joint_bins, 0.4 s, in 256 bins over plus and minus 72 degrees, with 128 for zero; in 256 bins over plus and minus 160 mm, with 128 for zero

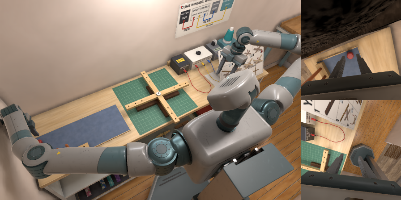R joints 136 73 -122 131 -67 85 -51, 407 -349 250, -3 14 -99, -97 -25 0, 60. L joints 86 71 -97 58 95 -79 68, 560 743 58, 0 0 -100, 99 -14 0, 46. Torso joints 730. Base. Camera -155 410 1101, 54 -27 -80, -42 -90 3

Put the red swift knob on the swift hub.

128 128 128 128 128 128 128 120 125 128 128 128 129 131 128 91 128 128 128 128
